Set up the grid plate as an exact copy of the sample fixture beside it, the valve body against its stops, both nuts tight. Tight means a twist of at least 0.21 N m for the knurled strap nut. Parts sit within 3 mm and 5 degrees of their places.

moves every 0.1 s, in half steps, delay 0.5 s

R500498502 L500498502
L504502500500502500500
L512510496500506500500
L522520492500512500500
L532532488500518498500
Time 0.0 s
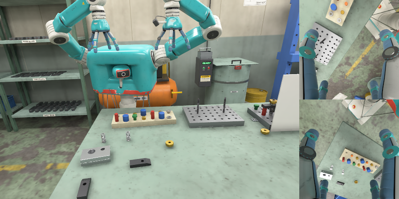C521 R445514471500600500597500478126t500427623i572500623m500572623r428500623e385493493 L526515462500600500403500522126t500573623i573500623m500427623r427500623e580496496

L542544484500522498500
L550552480500526498500
L556558478500530498500
L558558476500532498500
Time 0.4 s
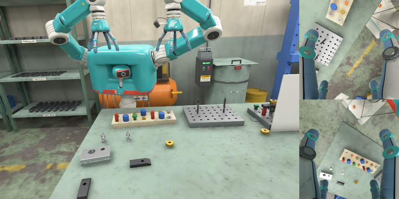C521 R445514471500600500597500478126t500427623i572500623m500572623r428500623e385493493 L529519461501600500404500529126t500573623i573500623m500427623r427500623e581498497

L558558478500532498500
L556558482500532498500
L548552486500528498500
L538542486500524498500
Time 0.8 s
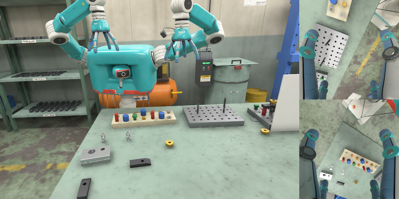C521 R445514471500600500597500478126t500427623i572500623m500572623r428500623e385493493 L540532456502600500412502548126t500573623i573500623m500427623r427500623e587504503

L530532488500518500500
L522520492500512500500
L514510496
hold
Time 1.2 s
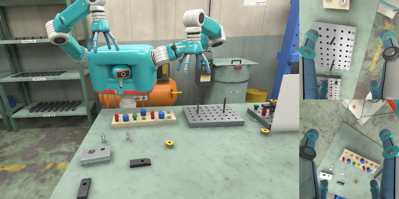C521 R445514471500600500597500478126t500427623i572500623m500572623r428500623e385493493 L551543452503600500423502564126t500573623i573500623m500427623r427500623e590508509

hold
hold
L500496502500502500500
L502496502
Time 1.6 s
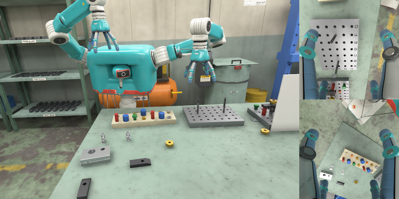C521 R445514471500600500597500478126t500427623i572500623m500572623r428500623e385493493 L556549450504600500430502571126t500573623i573500623m500427623r427500623e591509511

L512498500500502498500
L528500496498504498500
L546504494498508498500
L562504494500512498500
L576504492500514496500
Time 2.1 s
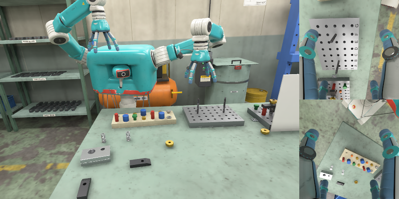C521 R445514471500600500597500478126t500427623i572500623m500572623r428500623e385493493 L556549450504600500431502572126t500573623i573500623m500427623r427500623e591509511

L586506490498516496500
L594508490498516496500
L596508490498518494500
L596510488498518494500
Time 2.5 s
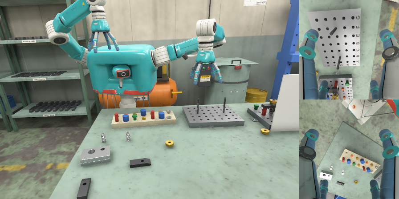C521 R445514471500600500597500478126t500427623i572500623m500572623r428500623e385493493 L566550449505600500435504576126t500573623i573500623m500427623r427500623e592510514

L594512488498518494500
L594510490500518494500e502508496
L590508490500516494500
L578506490498514496500
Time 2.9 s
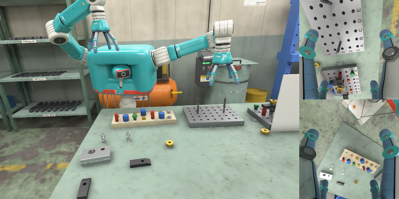C521 R445514471500600500597500478126t500427623i572500623m500572623r428500623e385493493 L585552446508600498445506583126t500573623i573500623m500427623r427500623e593511518

L564506494498512496500
L546500496498508496500
L530498498500504498500
L514498500500502498500
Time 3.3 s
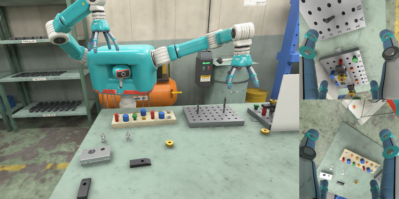C521 R445514471500600500597500478126t500427623i572500623m500572623r428500623e385493493 L608555443511599496458508590126t500573623i573500623m500427623r427500623e593512517

hold
hold
hold
hold
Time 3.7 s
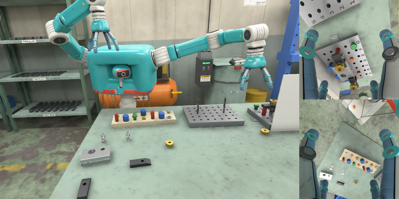C521 R445514471500600500597500478126t500427623i572500623m500572623r428500623e385493493 L617556442513599495463509592126t500573623i573500623m500427623r427500623e593511515

hold
L500494502
hold
L500494502
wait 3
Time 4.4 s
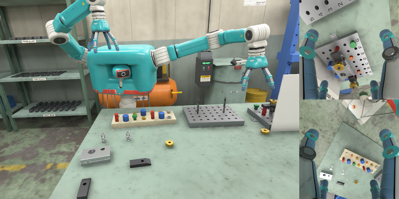C521 R445514471500600500597500478126t500427623i572500623m500572623r428500623e385493493 L617556442513599495463510592126t500573623i573500623m500427623r427500623e593512515

L498498504498504498500
L494500508496506494500
L492502512492510490500
L490504514490514488500
L490506518488516484500
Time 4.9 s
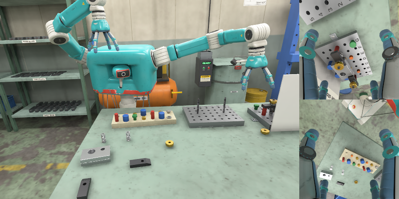C521 R445514471500600500597500478126t500427623i572500623m500572623r428500623e385493493 L617556443513599495463510592126t500573623i573500623m500427623r427500623e593511515

L488508522488518480500
L486508524486522480500
L484510524484522480500e504516560
L484510524486522480500
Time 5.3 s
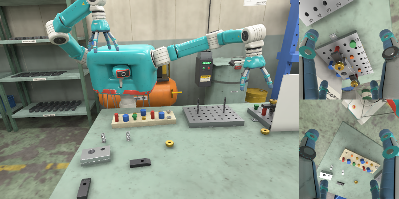C521 R445514471500600500597500478126t500427623i572500623m500572623r428500623e385493493 L616557444518598490469516594126t500573623i573500623m500427623r427500623e594512522

L484508522486520480500
L488506520488518482500
L490504516490516486500
L494502512492510492500
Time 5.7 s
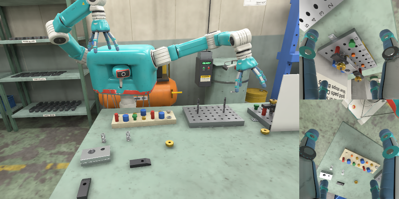C521 R445514471500600500597500478126t500427623i572500623m500572623r428500623e385493493 L613560449531592475489530595126t500573623i573500623m500427623r427500623e595514534

L494502510496506494500
hold
hold
L500496500498500500500
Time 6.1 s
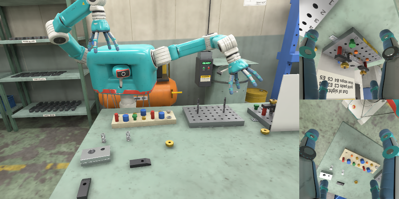C521 R445514471500600500597500478126t500427623i572500623m500572623r428500623e385493493 L610561452539584462507539592126t500573623i573500623m500427623r427500623e594516545

hold
hold
L494496502502498502500t500496500i496500500m500504500r504500500
L484494502504494506500t500488500i488500500m500512500r512500500
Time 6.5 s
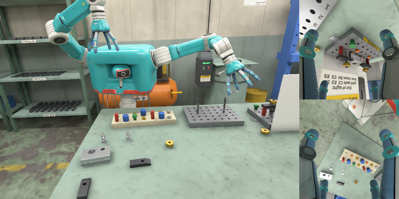C521 R445514471500600500597500478126t500427623i572500623m500572623r428500623e385493493 L609562453540582459510540591126t500573623i573500623m500427623r427500623e594517547

L472490500506488510500t500488500i488500500m500512500r512500500
L462488502506484512500t500490500i489500500m500511500r511500500
L452488502508480516500t500494500i489500500m500511500r511500500e504500468
L444486502510476518500t500495500i489500500m500511500r511500500
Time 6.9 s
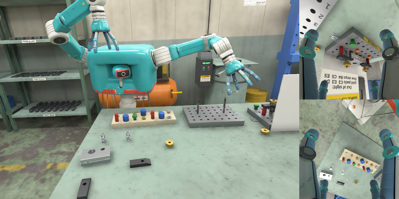C521 R445514471500600500597500478126t500427623i572500623m500572623r428500623e385493493 L609562453540582459510541591126t500573623i573500623m500427623r427500623e594517547

L440482502510474518500t500495500i489500500m500511500r511500500
L438482502510474520500t500494500i489500500m500511500r511500500
L438482502510474520500t500493500i489500500m500511500r511500500
L438482502510474520500t500492500i488500500m500512500r512500500
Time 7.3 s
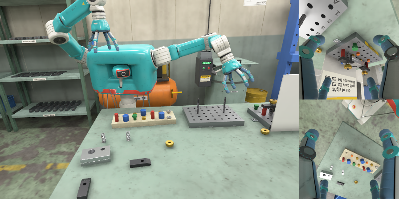C521 R445514471500600500597500478126t500427623i572500623m500572623r428500623e385493493 L602561454537586466498537593104t500559623i559500623m500441623r441500623e595516542

L438484500510474520500t500491500i488500500m500512500r512500500
L440484498510474520500t500491500i488500500m500512500r512500500
L436486498510474520500t500490500i487500500m500513500r513500500
L432490496510474520500t500488500i488500500m500512500r512500500
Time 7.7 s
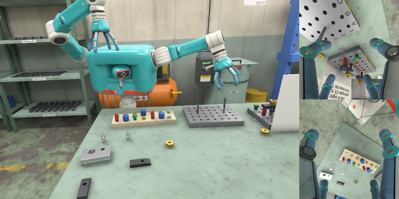C521 R445514471500600500597500478126t500427623i572500623m500572623r428500623e385494493 L589558454529593479475528593085t500552624i546500624m500454624r454500624e595514533

L428498496508476518500t500487500i494500500m500506500r506500500
L426504494506480514500t500487499i495500499m500505499r505500499
L420508492504486510500t500496499i493500498m500507498r507500498
L416514490502490506500t500489495i480500491m500520491r520500491
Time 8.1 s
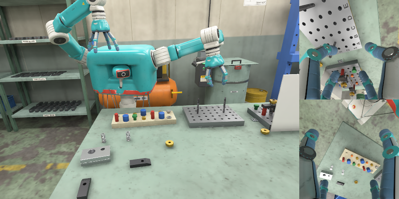C521 R445514471500600500597500478126t500427623i572500623m500572623r428500623e385494493 L575555454518598491454516587060t500542624i532500624m500468624r468500624e594512523

L414518488500490504500t500497500i499500500m500501500r501500500
L410522486500490502500t500490497i490500495m500510495r510500495
L408522484500492502500t500502502i509500504m500491504r491500504e468488432
L406524484500492504500t500499500i500500501m500500501r500500501
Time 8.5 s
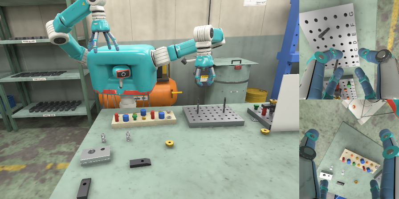C521 R445514471500600500597500478126t500427623i572500623m500572623r428500623e385494493 L556556452506600499438505578035t500526623i522500623m500478623r478500623e592510513

L406522484498490504500t500503503i509500504m500491504r491500504
L408524484500490504500
L408524484500492504500t500501501
L410524486500492504500
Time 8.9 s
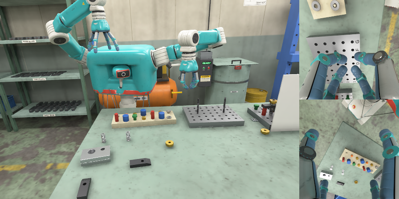C521 R445514471500600500597500478126t500427623i572500623m500572623r428500623e385494493 L537561449505600500433503574018t500519621i513500619m500487619r487500619e587508499

L420518488498492504500i501500500m500499500r499500500
L438512490498494502500
L456508494500496502500
L470504498e478496482
